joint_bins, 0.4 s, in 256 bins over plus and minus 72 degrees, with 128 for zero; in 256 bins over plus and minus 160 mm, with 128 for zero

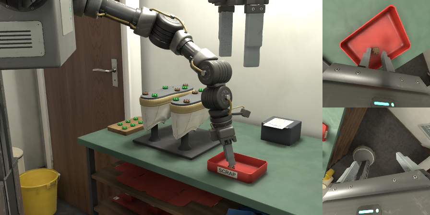R joints -26 141 16 119 -49 29 150, 437 -409 440, 0 0 -100, 0 -100 0, 110. L joints 71 4 -113 59 -49 -12 142, 598 71 42, 22 -8 -97, -9 -99 6, 30. Torso joints 910. Camera 245 -949 508, 13 96 -26, 99 -13 -2

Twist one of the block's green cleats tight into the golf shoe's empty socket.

128 128 128 128 128 128 128 255 139 134 129 146 118 129 133 80 128
